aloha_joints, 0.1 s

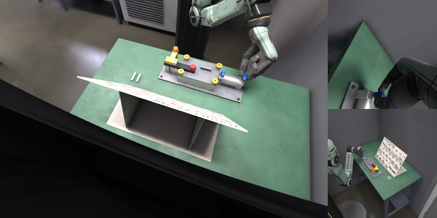R joints -45 6 132 -10 -90 -36, 467 312 902, 49 -20 -85, 41 91 3, 2, tips 21 40 148, 22 69 150, 8 54 76, -13 51 68. Torso joints 560. Base. Camera 914 135 1405, -37 -14 -92, -33 94 -1
[-0.787, 0.107, 2.307, -0.181, -1.577, -0.623, 0.02, 0.021, 0.040, 0.148, 0.022, 0.069, 0.150, 0.008, 0.054, 0.076, -0.013, 0.051, 0.068, 0.560, 0.000, 0.000, 0.000]

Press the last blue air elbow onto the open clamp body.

[-0.787, 0.104, 2.304, -0.181, -1.569, -0.622, 0.00, 0.022, 0.051, 0.145, 0.024, 0.059, 0.146, 0.008, 0.053, 0.076, -0.013, 0.051, 0.067, 0.560, 0.000, 0.000, 0.000]
